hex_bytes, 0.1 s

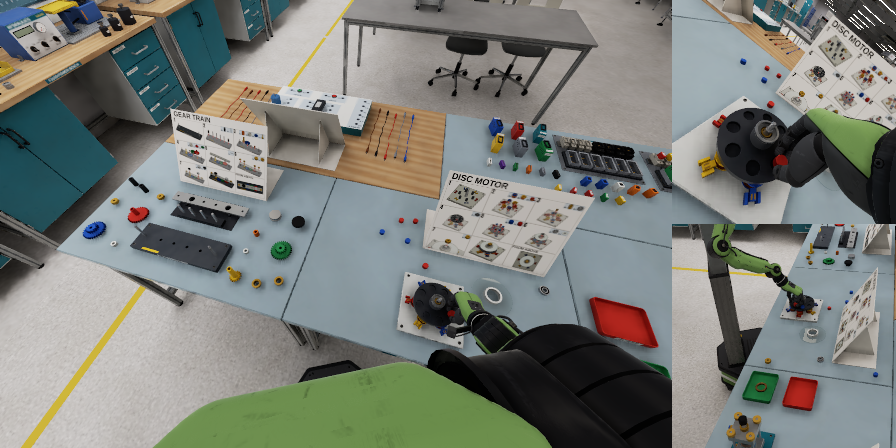R 348 783 203, -1 100 -1, 22 1 98, 12, tips 15 32 124, 24 59 125, 5 58 125, -10 43 56. Base. Head -10 56. Camera 856, 0 83 56, 100 0 0

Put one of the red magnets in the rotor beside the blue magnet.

80080581C800800800FFF800800800800800800800800800800800800800800800800800
